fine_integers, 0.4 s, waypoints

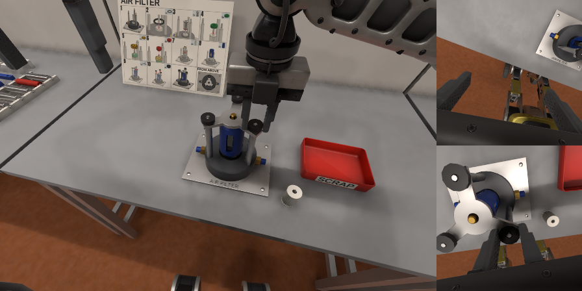R 382 -43 179, 0 -1 -100, -8 -100 1, 29. L 331 229 315, 0 0 -100, 0 -100 0, 110. Base. Head 5 50. Camera 117 7 424, 64 6 -77, 9 -100 0
38155,-4270,17943,31316,-1287,-46,2911,33132,22934,31502,31407,-4,-8,11000,0,0,0,861,8733

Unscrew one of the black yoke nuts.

38161,-4272,18049,30097,8732,-142,2532,33174,22918,31502,31405,-6,-9,11000,-2,-2,-3,861,8712
